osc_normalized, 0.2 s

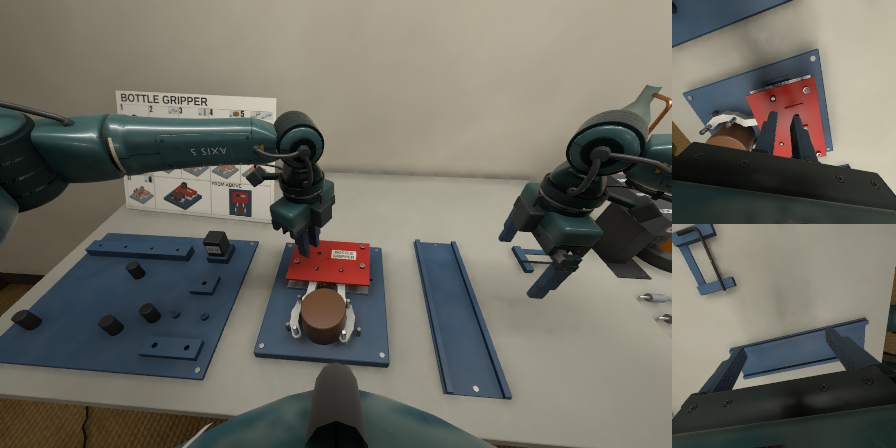R 401 -310 937, 0 0 -100, -100 9 0, 110. L 456 51 916, 0 -1 -100, 83 -56 1, 20. Base. Head 0 42. Camera 113 0 1279, 74 0 -67, 0 -100 0

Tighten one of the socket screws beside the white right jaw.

[0.000, 0.000, 0.000, 0.000, 0.000, 0.000, -1.00, 0.014, -0.049, 0.001, 0.003, 0.002, 0.369, 0.64, 0.000, 0.000, 0.000, 0.000, 0.000]
